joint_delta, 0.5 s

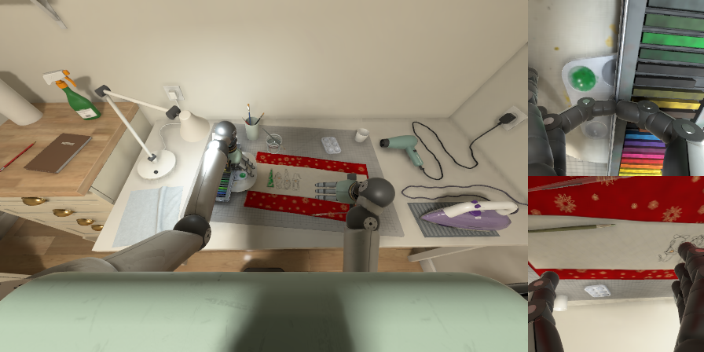R joints -13 -5 6 135 20 -91 -118, 454 -278 871, 50 1 -87, -1 100 1, 126, tips 0 -73 145, 23 72 147, 0 72 147, -23 72 147. L joints 28 -6 -6 74 -9 -103 -78, 613 138 788, -1 0 -100, 8 100 0, 0, tips 0 8 128, 23 -85 142, 0 -6 130, -23 -85 142. Torso joints 748. Base. Head 0 56. Camera 125 0 1462, 56 0 -83, 0 -100 0

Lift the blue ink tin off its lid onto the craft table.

R500500500500500500499500t500500500i500500500m500501500r500501500 L502498504516498482499500t500492495i500503502m500514491r500503502 B500500500
